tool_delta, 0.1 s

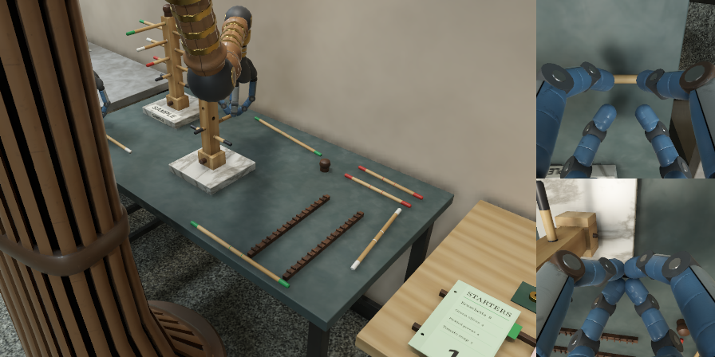R -107 716 1430, -8 99 -9, 99 9 7, 9, tips 0 -15 176, 14 -3 176, -2 13 176, -14 2 177. L -644 839 1631, 0 100 0, -100 0 -2, 40, tips 0 30 179, 30 0 179, 0 -30 179, -30 0 179. Camera 1657, 0 56 83, 100 -1 0

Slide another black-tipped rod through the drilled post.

R496496501500500500491t500504498i491503494m502491494r510498494 L500500500t500500500i500500500m500499500r500500500
